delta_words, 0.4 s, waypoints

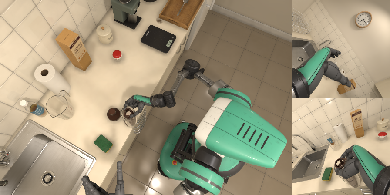R -84 935 250, -64 51 -57, -67 0 75, 22, tips 15 21 124, 15 70 125, 6 45 63, -10 43 56, -22 42 50. L -136 653 -27, -40 -7 91, 92 -1 40, 96, tips 15 12 123, 21 -106 124, 4 -106 125, -13 -107 122, -28 -104 102. Camera 1156, 1 94 33, 100 -1 0

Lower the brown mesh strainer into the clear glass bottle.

R right 0 close 15t501516496i502484496m500499500r500499500l501500500 Li499500500m500506501r500504500
